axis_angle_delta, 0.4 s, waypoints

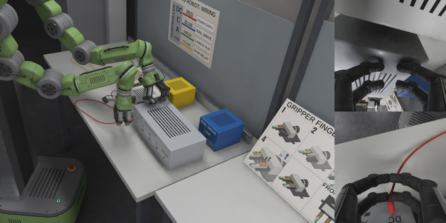R 508 -151 857, -9 -4 -99, -39 92 0, 0, tips 18 -5 131, 18 4 131, -18 7 130, -18 -10 129. L 672 -61 919, 39 -35 -85, 67 74 0, 19, tips 18 18 130, 18 -18 129, -18 -18 131, -18 18 131. Base. Camera 703 -1273 1726, 0 82 -57, 100 4 7

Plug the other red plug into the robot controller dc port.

right position: 0.3 -0.1 -1.8; rotation: -0.15 0.27 0.95 3.7; thumb: 0.0 1.6 -1.3; index: 0.0 -2.6 -2.1; middle: 0.0 -2.3 -1.8; ring: 0.0 2.2 -1.5
left position: -0.6 -0.2 -2.2; rotation: 0.42 0.91 -0.05 0.5; gripper: 2.1; thumb: 0.0 0.0 0.1; index: 0.0 -0.1 0.2; middle: 0.0 0.1 0.0; ring: 0.0 -0.1 0.0
base: 0.0 0.0 0.0
